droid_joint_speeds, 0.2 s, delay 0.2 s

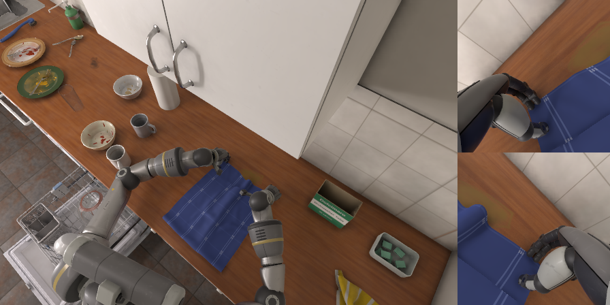R joints 129 31 -82 79 -120 73 -130, 858 -125 14, 0 0 -100, 100 0 0, 28, tips 13 19 105, 20 60 105, 5 60 105, -8 34 55, -18 33 50. L joints 124 29 -73 76 56 -76 46, 866 125 13, -1 0 -100, -100 0 1, 28, tips 13 -19 105, 20 -60 105, 5 -59 105, -8 -34 56, -18 -33 50. Torso joints 91. Camera 430 -286 1125, 39 33 -86, 63 -78 -2

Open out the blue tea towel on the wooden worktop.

[-0.01, -0.01, -0.01, -0.02, -0.01, -0.02, 0.00, 0.65, -0.005, 0.002, 0.000, 0.000, 0.000, 0.000, 0.000, 0.000, 0.000, 0.000, 0.000, 0.000, 0.000, 0.000, 0.000, -0.01, -0.01, 0.00, -0.01, -0.01, 0.01, 0.00, 0.65, 0.000, 0.000, 0.000, 0.005, 0.003, -0.001, 0.000, 0.000, 0.000, 0.000, 0.000, 0.000, 0.000, 0.000, 0.000, -0.003]
